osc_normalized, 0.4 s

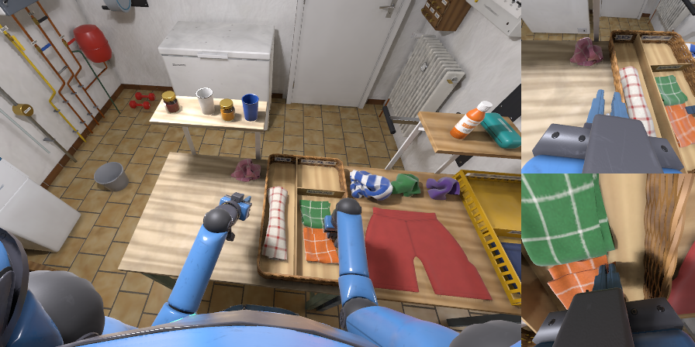R 466 -242 29, 0 0 -100, 2 -100 0, 5. L 504 106 188, 72 -19 -67, -26 -97 0, 17. Base. Head 6 54. Camera 102 8 917, 58 6 -81, 10 -99 0

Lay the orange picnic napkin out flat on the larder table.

[-0.002, -0.005, 0.096, 0.000, 0.000, 0.000, 0.92, 0.000, 0.000, 0.000, 0.000, 0.000, 0.000, 0.64, 0.000, 0.000, 0.000, 0.000, 0.000]
